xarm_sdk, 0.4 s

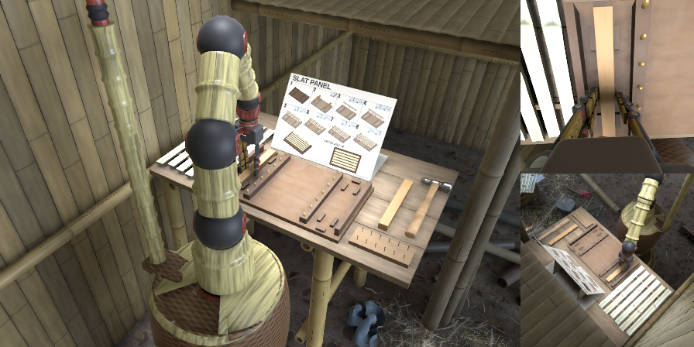R 455 203 829, -1 -1 -100, -1 -100 1, 38. Base. Camera -522 -485 1713, 66 44 -61, 54 -84 -2
arm.set_servo_cartesian([454.6, 202.7, 828.8, 179.5, 0.7, -0.6])
arm.set_gripper_position(247)
base.move(0.0, 0.0, 0.0)

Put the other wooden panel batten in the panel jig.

arm.set_servo_cartesian([463.3, 158.5, 873.9, 179.5, 0.6, -0.6])
